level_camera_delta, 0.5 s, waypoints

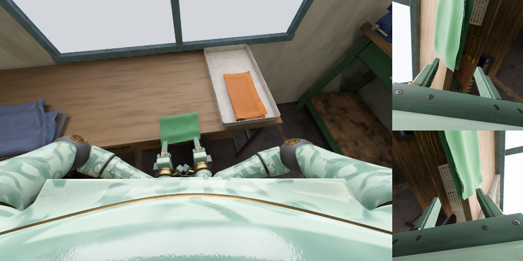R 2 615 220, -15 47 87, -7 -88 47, 70. L -128 616 201, -12 47 88, 7 88 -46, 70. Base. Head 0 64. Camera 1406, 0 90 44, 100 0 0

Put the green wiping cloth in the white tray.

R491507555500500500500 L492509554500500500500 B500500500
